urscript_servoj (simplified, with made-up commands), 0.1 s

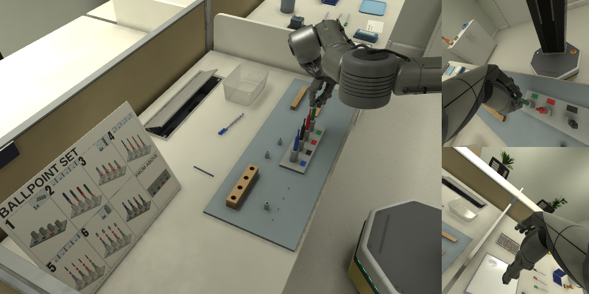R joints 63 76 -30 103 -105 89 -143, 604 -319 417, 0 0 -100, 100 0 0, 104, tips 9 -10 133, 25 112 135, 7 113 135, -11 113 131. L joints 77 49 -80 102 112 -67 -71, 570 114 135, 11 11 -99, 64 75 15, 3, tips 17 -40 134, 25 -61 136, 6 -58 135, -11 -46 60. Torso joints 714. Base. Camera 394 1125 865, 33 -65 -69, -89 -46 1
right: servoj([1.1017, 1.3294, -0.5170, 1.8016, -1.8385, 1.5502, -2.4887])
right: rq_move(0)
right: set_thumb([0.009, -0.010, 0.133])
right: set_index([0.025, 0.112, 0.135])
right: set_middle([0.007, 0.113, 0.135])
right: set_ring([-0.011, 0.113, 0.131])
left: servoj([1.3385, 0.8600, -1.3999, 1.7807, 1.9628, -1.1629, -1.2318])
left: rq_move(247)
left: set_thumb([0.017, -0.040, 0.134])
left: set_index([0.025, -0.061, 0.136])
left: set_middle([0.006, -0.058, 0.135])
left: set_ring([-0.011, -0.046, 0.060])
set_torso([0.714])
set_base([0.000, 0.000, 0.0000])

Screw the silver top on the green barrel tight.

right: servoj([1.1102, 1.3296, -0.5156, 1.7973, -1.8338, 1.5573, -2.4910])
left: servoj([1.3721, 0.7685, -1.3941, 1.6915, 2.0078, -1.4197, -1.6645])
left: rq_move(255)
left: set_thumb([0.016, -0.049, 0.131])
left: set_index([0.024, -0.054, 0.133])
left: set_middle([0.007, -0.055, 0.133])
set_torso([0.710])
set_base([0.000, 0.000, 0.0004])
